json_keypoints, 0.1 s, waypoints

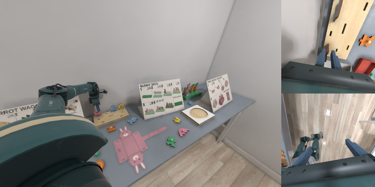R 275 -395 418, 0 0 -100, 0 -100 0, 110. L 323 723 93, 0 0 -100, -36 -93 0, 18. Base. Head 41 30. Camera 98 60 591, 65 57 -50, 66 -75 0
{"right": {"points": [274.6, -394.5, 538.0, 274.6, -329.5, 418.0, 274.6, -459.5, 418.1]}, "left": {"points": [323.5, 723.4, 213.2, 316.5, 705.2, 93.2, 330.2, 740.8, 93.1]}, "base": [0.0, 0.0, 0.000], "head": [0.722, 0.521]}

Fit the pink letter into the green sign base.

{"right": {"points": [274.1, -394.5, 537.0, 274.1, -329.5, 417.0, 274.2, -459.5, 417.1]}, "left": {"points": [322.7, 723.9, 195.2, 315.8, 706.0, 75.2, 329.5, 741.6, 75.2]}, "base": [-0.5, 0.4, 0.000], "head": [0.719, 0.521]}
